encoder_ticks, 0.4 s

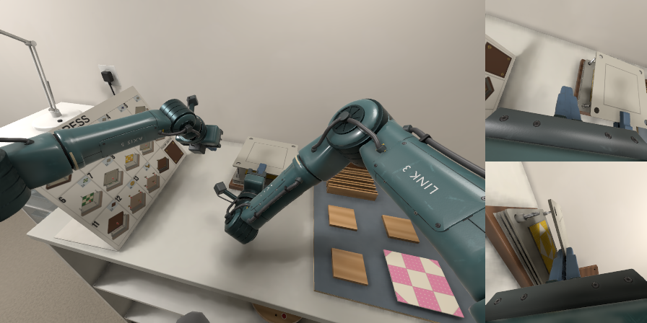R joints 92 8 -142 93 18 -104 55, 580 -172 97, 88 -47 -1, -1 -3 100, 4. L joints 87 10 -93 64 -109 49 37, 665 -37 138, 55 -34 -76, -44 -90 9, 0. Torso joints 343. Base. Head -12 38. Camera 114 -17 503, 77 -16 -61, -20 -98 0
3097,2134,436,3107,2257,868,2679,4,3042,2164,985,2774,809,2601,2472,0,343,0,0,2048,1917,2478

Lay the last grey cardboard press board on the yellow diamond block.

3066,2148,455,3083,2219,871,2642,0,3041,2165,982,2775,806,2598,2475,0,347,0,0,2048,1918,2478
